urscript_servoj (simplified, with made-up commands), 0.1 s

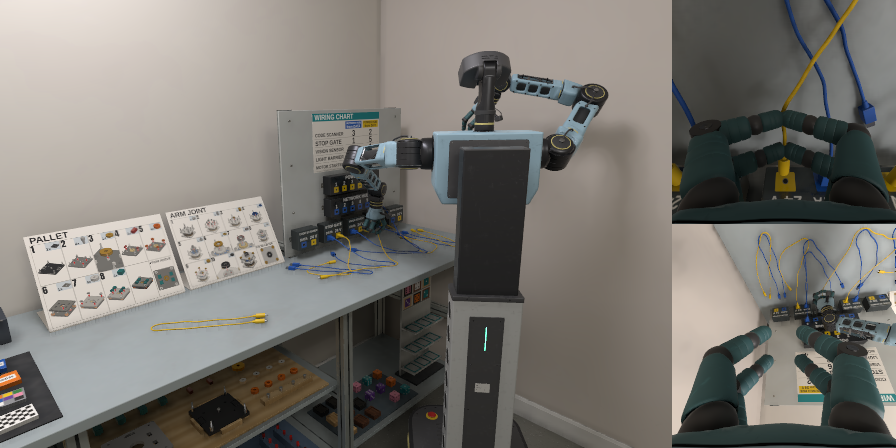R joints 134 40 -88 115 111 -74 -48, 403 -18 530, 45 37 -81, -64 77 0, 25, tips 19 -20 131, 19 20 131, -19 20 131, -19 -20 131. L joints 82 51 -115 73 88 -57 -15, 526 371 54, 6 6 -100, -76 65 0, 0, tips 19 4 110, 19 -7 110, -19 -6 109, -19 7 109. Torso joints 833. Base. Camera -1465 305 626, 96 12 -25, 12 -99 -2
right: servoj([2.3384, 0.6900, -1.5356, 2.0105, 1.9331, -1.2929, -0.8394])
right: rq_move(199)
right: set_thumb([0.019, -0.020, 0.131])
right: set_index([0.019, 0.020, 0.131])
right: set_middle([-0.019, 0.020, 0.131])
right: set_ring([-0.019, -0.020, 0.131])
left: servoj([1.4282, 0.8825, -2.0063, 1.2815, 1.5439, -0.9949, -0.2617])
left: rq_move(255)
left: set_thumb([0.019, 0.004, 0.110])
left: set_index([0.019, -0.007, 0.110])
left: set_middle([-0.019, -0.006, 0.109])
left: set_ring([-0.019, 0.007, 0.109])
set_torso([0.833])
set_base([0.000, 0.000, 0.0000])

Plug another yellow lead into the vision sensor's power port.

right: rq_move(198)
right: set_index([0.019, 0.021, 0.131])
left: servoj([1.4239, 0.8744, -2.0034, 1.2533, 1.5418, -0.9933, -0.2740])
left: set_thumb([0.019, -0.002, 0.105])
left: set_index([0.019, 0.002, 0.104])
left: set_middle([-0.019, 0.001, 0.105])
left: set_ring([-0.019, 0.001, 0.105])
set_base([0.000, 0.000, 0.0005])
